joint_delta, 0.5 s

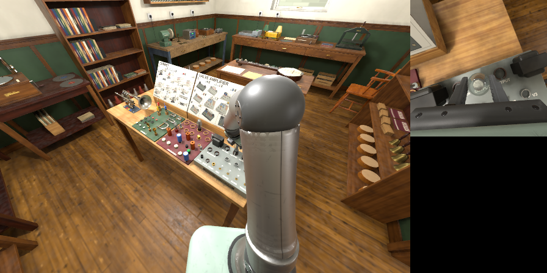R joints -28 23 -20 118 -25 30 78, 527 13 138, 27 -30 -92, -73 -68 1, 39. Torso joints 506. Head 5 46. Camera 13 156 718, 70 6 -72, 8 -100 0

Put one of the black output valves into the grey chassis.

R500513499503500484504492 E499500
